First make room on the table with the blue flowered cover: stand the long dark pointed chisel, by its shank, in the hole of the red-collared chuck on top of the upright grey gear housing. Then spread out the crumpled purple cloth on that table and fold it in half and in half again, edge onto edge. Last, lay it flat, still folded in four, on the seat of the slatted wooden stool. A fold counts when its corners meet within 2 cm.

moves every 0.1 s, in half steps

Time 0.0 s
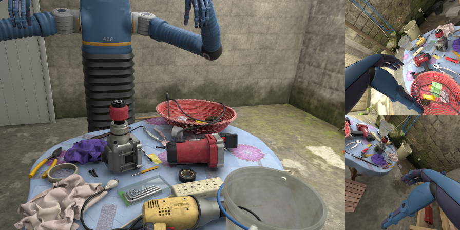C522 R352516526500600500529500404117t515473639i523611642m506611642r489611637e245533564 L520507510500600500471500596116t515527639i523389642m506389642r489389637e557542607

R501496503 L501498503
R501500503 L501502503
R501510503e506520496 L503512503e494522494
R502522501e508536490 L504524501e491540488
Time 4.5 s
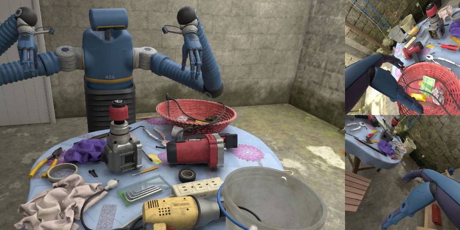C522 R352563526500600501529500404117t515473639i524611642m506611642r491531570e250588551 L520554511500600500471500596116t515527639i524389642m506389642r491468584e563593598

hold
Lr500500496
R504496499t500502501i500498500m500498500 L499498502500502500500t500498501i500502500m500502500
R518498492499498502500t500505502i500494500m500494500e504488495 L491500501500506500500t500495502i500506500m500506500e503498503
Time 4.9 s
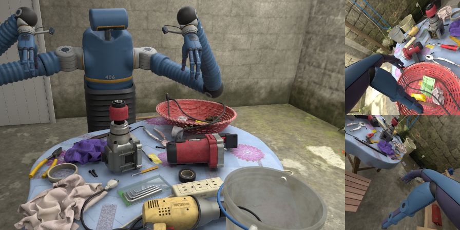C522 R352563525500600501529501404117t515474639i524609642m506610642r491531570e250588551 L519555511500600500472500596116t515526639i524391642m506391642r491469570e563593598

R537500481499494502500t500508502i500491500m500491500e507474488 L481504500503514499500t500492502i500509500m500509500e508492507
R559500466499490502500t500510502i500490500m500490500e520464475 L468508501503524499500t500490502i500510500m500510500e511486510
R579504452499488502500t500510502i500490500m500490500e533458463 L456512499503530499500t500490502i500510500m500510500e513484511
R590504445499486502500t500507502i500490500m500490500e541450457 L449512499502534501500t500493502i500510500m500510500e516474514
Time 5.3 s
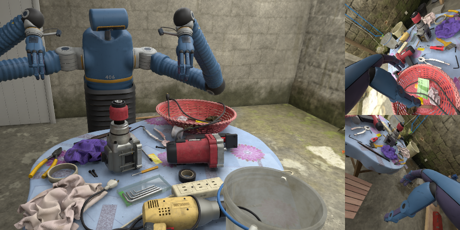C522 R366564516498600501536502407095t515486642i524595642m506596642r491531570e254579545 L512557510502600502490498600094t515514642i524404642m506404642r491469570e565589600

R591506443499486502500t500509500i500490500m500490500e549456454 L447514500504538501500t500490500i500510500m500510500e517468517
R593504442497486501500i500490500m500490500e567480445 L447512500504538501500t500493499i500510500m500510500e514466514
R593504442497486501500t500505499i500490500m500490500e581502440 L445512499502538501500t500495499i500510500m500511500e502484501
R596506441497486501500t500505500i500490500m500489500e588512440 L445514499502538501500t500495500i500510500m500511500e488506485
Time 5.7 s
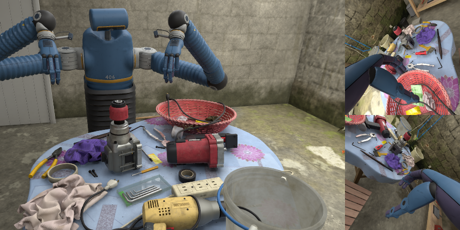C522 R385566503495600500545502411076t515491644i524582642m506583642r491531570e268573534 L500561510503600504519495598075t515508645i524418642m506418642r491469570e568582602

R594508440499486502500t500508498i500490500m500489500e588512445 L444516497504538501500t500492498i500510500m500511500
R594506440499486502500t500508500i500490500m500489500e586510450 L446514497504538501500t500492500i500511500m500510500
R593504442497484501500t500507501i500490500m500490500 L445512499503538499500t500493501i500511500m500510500
R595504443497484503500t500508501i500495500m500495500 L444510501503536499500t500492501i500505500m500505500
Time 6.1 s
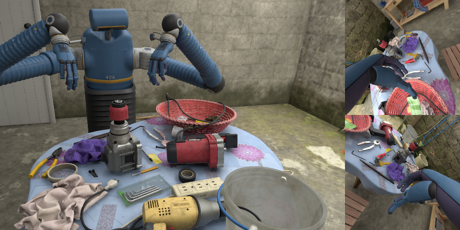C522 R405568490493600500555504417051t515503643i524569642m506568642r491531570e287574523 L488564509505600506545493589050t515497643i524432642m506432642r491469570e563585596

R593506442497486503500t500510501i500495500m500495500 L442512500504536501500t500490501i500505500m500505500
R594506440497486501500t500511501i500496500m500496500 L446514497504538501500t500490501i500504500m500504500
R590510445499486502500t500511501 L446518497503536499500t500490501
R583520453499488502500t500504500i500497499m500497499 L448526496503532499500t500496500i499503499m500503499
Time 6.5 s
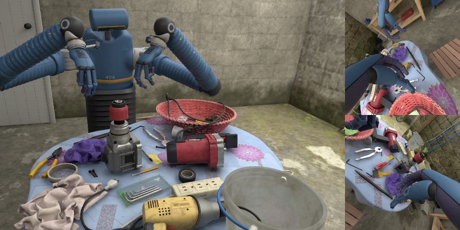C522 R423570479490600499562505422035t515515644i524564642m506564642r491531570e306574516 L478568508507600506565491575035t515486644i524436642m506436642r491469570e557588589

R572536466497490501500i500499500m501500500e559516485 L453538494502526501500t500501500i499500500m501500500
R552562487498494499500t500502500e532532494 L464558489502516501500t500499500i500499500
R535582504t500505501i499499500m500499500 L471574487t500495501i500501500m500501500
R525592513t499500500i500501500m499500500 L476582485500502500500t500486501i500506499m499506498r500499497
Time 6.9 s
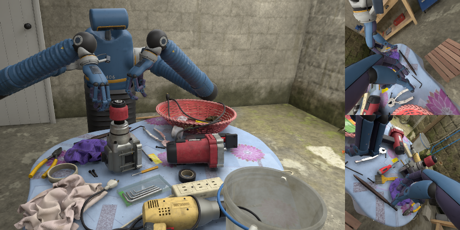C522 R435585475490599498566505425029t515519645i523563642m506563642r491531570e314579514 L469582505508599507574489566029t515481645i523437642m506437642r491469570e553595587

R520586516t499500500m500501500 L479578486t500500499i500499500m500499500r500500501
R514564516t500500499i500501500m500501500 L486556491t500503499m500497501r500500501
R509538512t500501500 L491532495
L496512499
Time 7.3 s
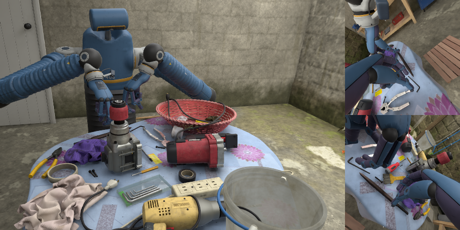C522 R438598478490599498566505425031t515519644i523564642m506564642r491531570e314588515 L467594503508599507575489566030t515481644i523436642m506436642r491469570e551603588

R501502503500498500500 L497504501
R499498502 L499498502
hold
hold
hold
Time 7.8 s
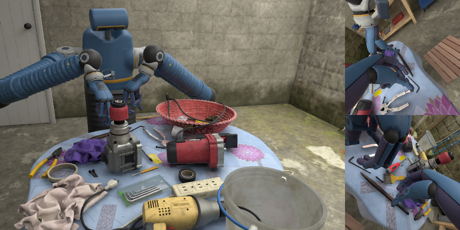C522 R438598478490599498566505425031t515519645i523564642m506564642r491531570e314588515 L467594503508599507575489566030t515481644i523436642m506436642r491469570e551603588

R499492502 L499492502
L499492504
R499494504
hold
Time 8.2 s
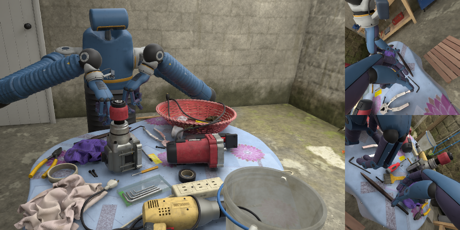C522 R438598478490599498566505425031t515519645i523564642m506564642r491531570e314588515 L467594503508599507575490566030t515481644i523436642m506436642r491469570e551603588

R499496502
hold
R500500500 L498500499
R500506500t500505500i500498499m500498499r500500499e500504500 L495510496
R498516499t500501500i500499500m500499500r500500501e497508501 L492524493
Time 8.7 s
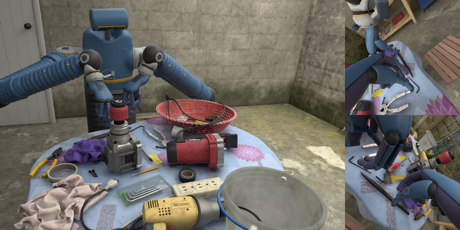C522 R438599478490599498566505425027t515521645i523563642m506563641r491531570e314588515 L466596502508599507575490566030t515481644i523436642m506436642r491469570e551604588

R499522497t500502500i500499500m500499500r500501500 L487534489
R499526497500502500500t500498500r500500501 L486538486
R499528497 L486540486
R499528497 L489538490
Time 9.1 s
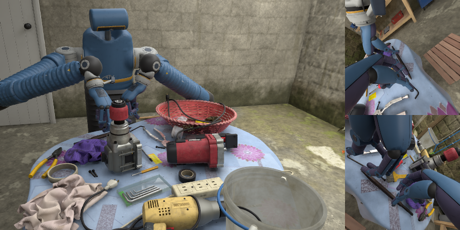C522 R438605477490599498566505425028t515520645i523563642m506563642r491531571e313591516 L463604499508599507575489566030t515481644i523436642m506436642r491469570e549608588

R501526498 L496532494
R500520500 L499524497
R499514502 L499518502
R499510502 L499514502e502508507
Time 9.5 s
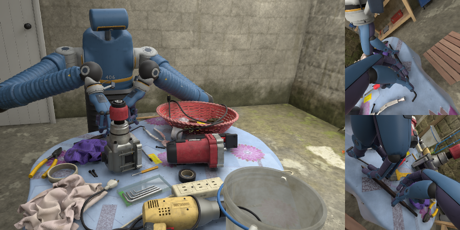C522 R438610476490599498566505425028t515520645i523563642m506563642r491531571e312594516 L463610499508599507575489566030t515481644i523436642m506436642r491469570e549611589

R499506502 L502512501
R499502502 L502510501
R499502502 L499510502
L499508502i500500501
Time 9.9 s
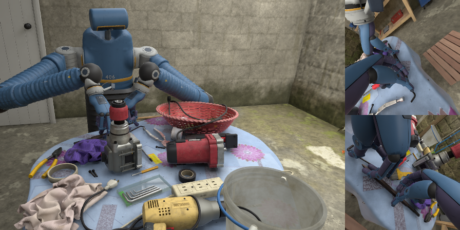C522 R438612477490599498566505425028t515520645i523563642m506563642r491531571e312595517 L463612499508599506575490566029t515481644i524437641m506437641r491469570e549612590

hold
Lm501498501
hold
hold
Rt500503500i500497501m500497501 Li500498501m501497502
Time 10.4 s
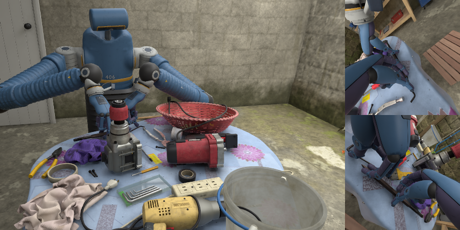C522 R438612476490599498566505425028t515520645i523563642m506563642r491531571e312595517 L463612498508600506575490566029t515481644i524437642m506437641r491469570e549612590

Rt500504499i500496500m500496500
Rt500504500i500495500m500495500 Lm501496502
Rt500505500i500495500m500495500 Li499498501
Rt500505500i500495500m500495500
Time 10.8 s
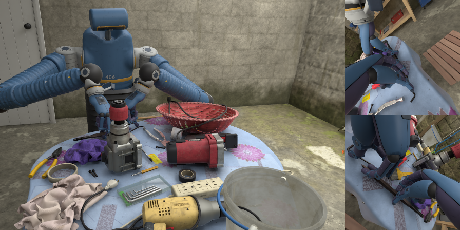C522 R438612477490599498566505425018t515524644i523557642m506557642r491531571e312595517 L463612499508600506574490566029t515481644i524437642m506437642r491469570e549612590

Ri500495500m500495500
Rt500499500i500495500m500495500
Rt501506500i500498499m500498499r500500499 Li499498500m502496502
Rt501519499i498494496m500494496r500501497
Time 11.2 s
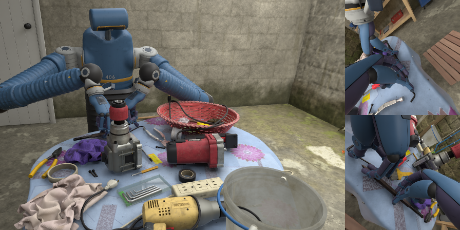C522 R438612476490599498566505425014t515525644i524553643m506553643r491531571e312595517 L463612499507600506575490566029t515481644i524437642m506437642r491469570e549612590

Rt502531497i497489494m499490493r500500496 Lm502495502
Rt502532496i497487494m499487493r500500496
Rt503531496i498485494m499485493r500501496 Li499498501
Rr500501496
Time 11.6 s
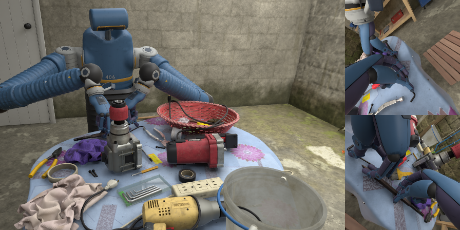C522 R438612477490599498566505425010t514529644i523554642m506554642r491532565e312595517 L463612499507600506574490566030t515481644i524436642m506436642r491469570e549612590

Ri497485494r500501497
Rr500501497
Rr500501497 L499500502
R500492500 L499492502i498498500
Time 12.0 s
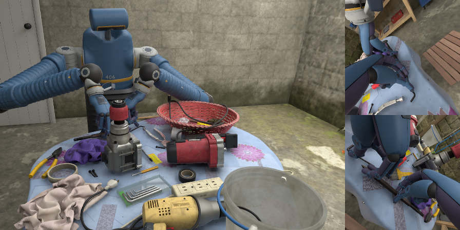C522 R438612477490599498566505425010t514529644i523553642m506553642r491533561e312595517 L463612499507600506574490566030t515481644i524436642m506436642r491469570e549612590

R500484500r500501497 L499476502i498499500
R501476503 L501456504m501497501
R501460504 L509436512t500504500i498497499m501494500
R501444504r500501499 L522424521t500507500i498493499m501490500
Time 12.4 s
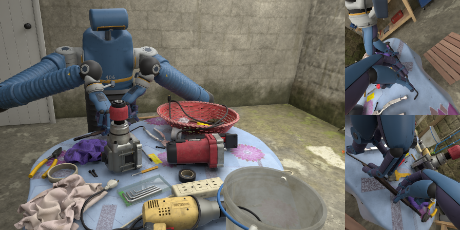C522 R438607476490599498566505425010t514529644i523553642m506554643r491534558e313593516 L464604499508599507574489566035t515482644i524431643m506432643r491469570e550608588

R500430500501500496500e509470493 L533416520497496501500t500507500i498494499m501490499
R499420497507500492500e506470494 L539412510497490503500i499498500m501496499
R496414492515500482500e506482496 L537414486494482504500i501501500m499503499
R498416489522502474500e500498500 L537418458489472507500m499505500
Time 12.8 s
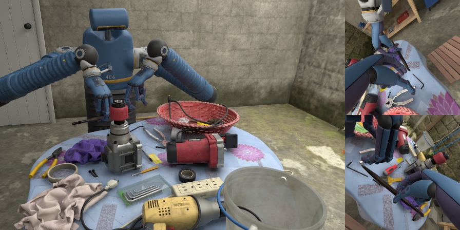C522 R438591476497600503566505425010t514529644i523553642m506554643r491535557e313586515 L471586500506600504570493571048t515489644i522427642m507424642r491469570e553599588

R497424486527502467500e499512502 L534424436487466508500i501502500m499504500
R497426486530500464500e499518502 L533422427487464508500
R495426485531500462500e501520503 L529424425484462509500
R495426485531502462500 L529424425484460509500
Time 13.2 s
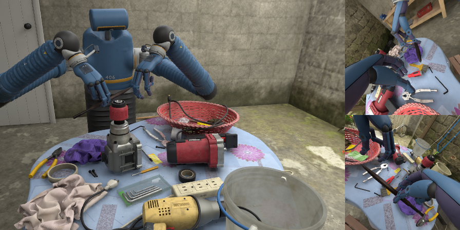C522 R439578474518596522567504426010t514529644i523553642m506554643r491535557e313588515 L478572487500600497552503586045t515489644i523428642m506428642r491469570e551591584

R500426483531502462500 L530426430485464507500
R504428478533502463500 L526436439485468505500
R510426465533502463500 L519454454488476504500
R515422452531502462500 L510470472492486504500
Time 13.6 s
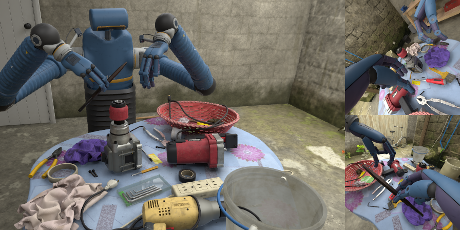C522 R441559469546577545567503426010t514529644i523553642m506554643r491535557e317592515 L484557471496599486527515595045t515489644i523429642m506428642r491469570e548583579

R522418444531502460500t505531496m500485491 L504486489496492501500
R526416439533502461500
R529418438533502461500e572494490
R529418438531502460500
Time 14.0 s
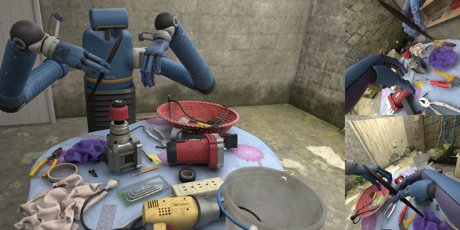C522 R447541457565547560567502426009t515529644i523553642m507553642r491535557e330591513 L484556469496599484523516596045t515489644i523429642m506428642r491469570e547583579

R529420438531502460500
R531420439531502460500 L499496502
R532428441530502464500
R531446443525502471500
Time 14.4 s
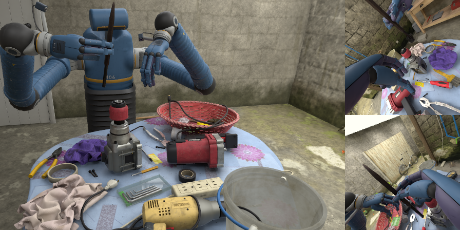C522 R453525445573517566567500426009t515529644i523553642m507553642r491535557e347587512 L484556469496599484523516596045t515489644i523429642m506428642r491469570e547583579

R531470445516502480500
R530494447509502488500
R528512451
R526518452
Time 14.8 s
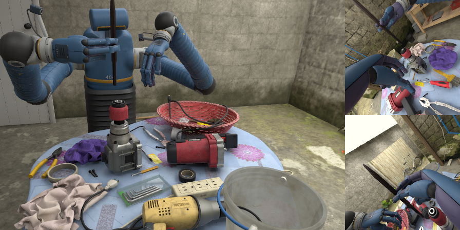C522 R461520431574499567567500426009t515529644i523553642m507553642r491535557e360580512 L484556469496599484523516596045t515489644i523429642m506428642r491469570e547583579

R521516461
R513510475
R507504488
R501500496
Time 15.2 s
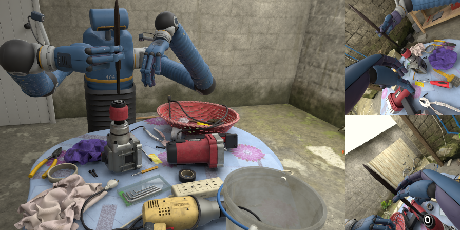C522 R464524424575499567567500425009t515529644i523553642m507553642r491535557e367571513 L484556469496599484523516596045t515489644i523429642m506428642r491469570e547583579

hold
hold
hold
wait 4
R496498505
